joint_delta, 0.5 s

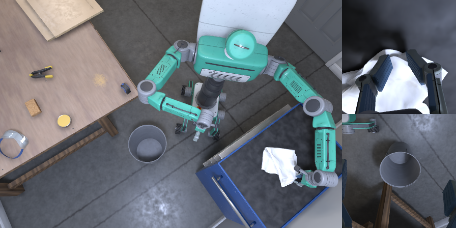R joints 101 28 93 104 -79 -96 -4, 464 -115 974, 0 -1 -100, 98 -17 0, 114. L joints 122 23 21 45 -31 -82 69, 659 460 992, -2 1 -100, 95 -30 -2, 22. Torso joints 238. Base. Camera 828 -282 2225, -33 0 -95, -15 99 5

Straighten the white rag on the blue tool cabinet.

R500500500501500500500500 L511492498476506469493520 B500500500
